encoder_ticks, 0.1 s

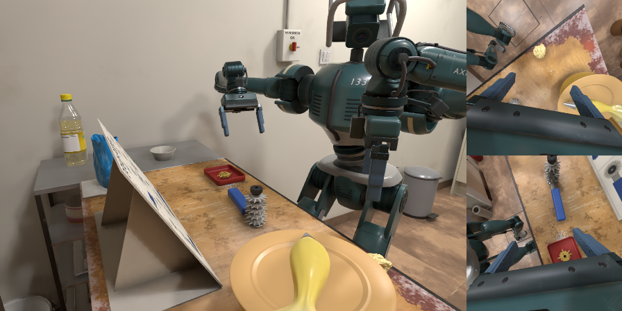R joints 94 81 -77 138 -72 71 -9, 331 -197 184, 20 46 -86, 92 -40 0, 110. L joints 106 52 -90 95 101 -101 -18, 472 270 200, 0 0 -100, 89 46 0, 110. Torso joints 356. Base. Camera 992 469 414, -64 -70 -32, -74 68 0
3117,2969,1177,3615,1228,2857,1949,110,3252,2642,1019,3134,3197,898,1841,110,356,0,0,2048

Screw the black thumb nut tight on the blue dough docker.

done
